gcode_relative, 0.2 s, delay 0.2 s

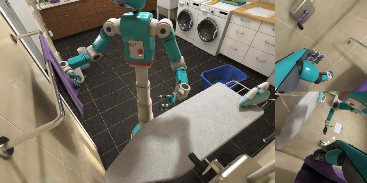R 311 -313 1193, 82 34 -46, -26 94 22, 0, tips 10 26 83, 17 34 83, 3 31 84, -8 28 81, -17 30 72. L 397 189 1264, 37 -90 22, -93 -38 0, 35, tips 10 -8 82, 14 -54 83, 3 -54 82, -8 -54 80, -19 -56 72. Camera 816 242 1771, -65 -24 -72, -25 96 -9

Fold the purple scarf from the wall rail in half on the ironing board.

T1 G91 G1 X-2.1 Y25.6 Z18.4 A7.4 B0.1 C2.3 S0.0
T2 G91 G1 X-0.3 Y0.1 Z0.1 A0.0 B0.0 C0.0 S35.7
